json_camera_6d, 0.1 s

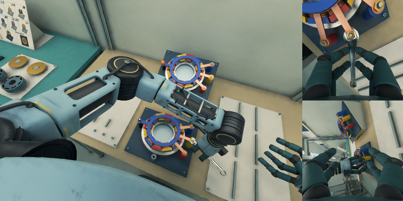R 382 164 447, -54 -52 66, 15 71 68, 69, tips 19 -43 131, 19 43 131, -19 42 131, -19 -42 131. L 202 194 551, 0 55 83, 81 -49 32, 9, tips 19 12 131, 19 -13 131, -19 -11 131, -19 13 131. Base. Camera 1529, 0 -55 -83
{"right": {"position": [0.382, 0.164, 0.447], "rotation": [0.826, -0.471, 0.310, 0.150, 0.713, 0.685], "gripper": 0.069, "thumb": [0.019, -0.043, 0.131], "index": [0.019, 0.043, 0.131], "middle": [-0.019, 0.042, 0.131], "ring": [-0.019, -0.042, 0.131]}, "left": {"position": [0.202, 0.194, 0.551], "rotation": [-0.585, -0.675, 0.449, 0.811, -0.487, 0.324], "gripper": 0.009, "thumb": [0.019, 0.012, 0.131], "index": [0.019, -0.013, 0.131], "middle": [-0.019, -0.011, 0.131], "ring": [-0.019, 0.013, 0.131]}, "base": [0.000, 0.000, 0.000]}

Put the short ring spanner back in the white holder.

{"right": {"position": [0.382, 0.165, 0.447], "rotation": [0.826, -0.471, 0.309, 0.150, 0.713, 0.685], "gripper": 0.069, "thumb": [0.019, -0.043, 0.131], "index": [0.019, 0.042, 0.131], "middle": [-0.019, 0.043, 0.131], "ring": [-0.019, -0.043, 0.131]}, "left": {"position": [0.198, 0.198, 0.549], "rotation": [-0.511, -0.716, 0.475, 0.859, -0.425, 0.284], "gripper": 0.000, "thumb": [0.019, -0.001, 0.126], "index": [0.019, 0.010, 0.119], "middle": [-0.019, 0.010, 0.119], "ring": [-0.019, -0.011, 0.118]}, "base": [0.000, 0.000, 0.000]}
